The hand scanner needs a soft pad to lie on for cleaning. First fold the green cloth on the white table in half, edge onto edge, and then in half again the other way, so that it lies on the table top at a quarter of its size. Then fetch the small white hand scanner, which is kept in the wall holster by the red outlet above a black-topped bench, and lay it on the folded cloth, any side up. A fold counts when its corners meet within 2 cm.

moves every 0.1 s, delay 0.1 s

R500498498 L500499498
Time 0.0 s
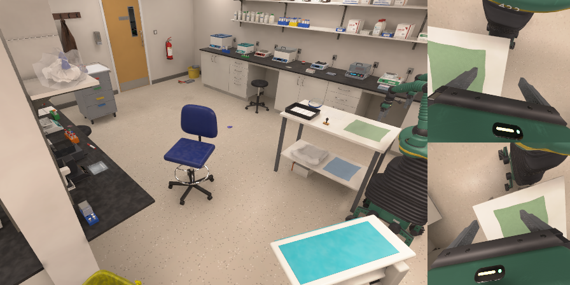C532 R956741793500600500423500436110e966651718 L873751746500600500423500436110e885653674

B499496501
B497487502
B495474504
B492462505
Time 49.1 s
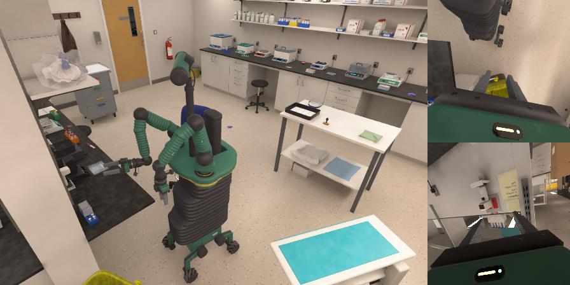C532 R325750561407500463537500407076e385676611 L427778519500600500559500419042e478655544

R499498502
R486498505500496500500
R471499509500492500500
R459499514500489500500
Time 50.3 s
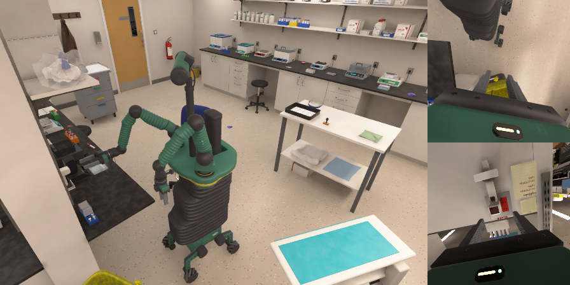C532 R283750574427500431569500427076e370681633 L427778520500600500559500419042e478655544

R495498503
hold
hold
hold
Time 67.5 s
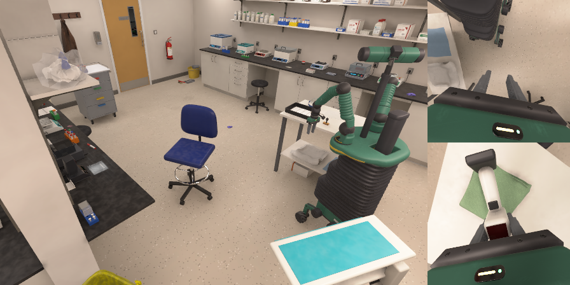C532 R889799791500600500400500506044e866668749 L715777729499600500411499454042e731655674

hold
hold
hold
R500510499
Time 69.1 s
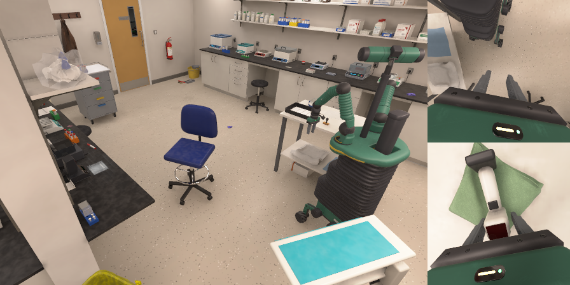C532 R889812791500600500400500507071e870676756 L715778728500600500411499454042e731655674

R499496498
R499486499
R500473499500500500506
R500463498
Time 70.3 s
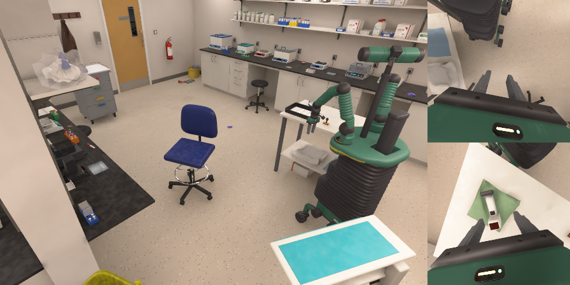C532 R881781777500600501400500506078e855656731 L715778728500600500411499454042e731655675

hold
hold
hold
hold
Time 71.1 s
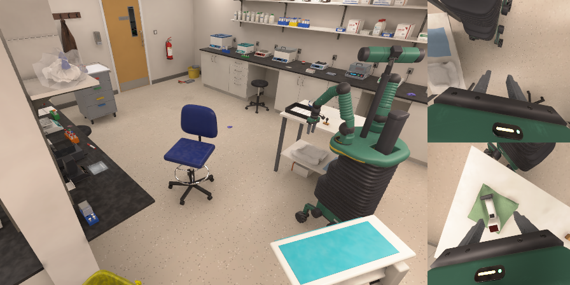C532 R880780775500600500400500507078e853655728 L715778728500600500411499454042e731655675

hold
hold
hold
hold
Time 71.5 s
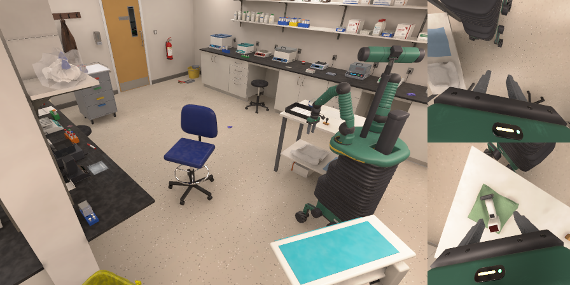C532 R880779775500600500400500507078e853655728 L715778728500600500411499454042e731655675

done
